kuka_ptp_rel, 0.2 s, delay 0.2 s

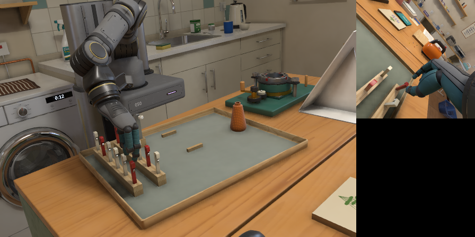R joints 18 58 -40 63 71 50 -66, 571 -329 965, 0 0 -100, 99 -13 0, 13, tips 13 21 105, 13 58 105, 5 36 62. Torso joints 589. Base. Camera 1102 -629 1264, -72 59 -36, 66 75 -9

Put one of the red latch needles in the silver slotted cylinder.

PTP_REL {A1 0.35, A2 0.56, A3 0.81, A4 0.56, A5 0.70, A6 -0.94, A7 -1.26}
GRIP(13.8)
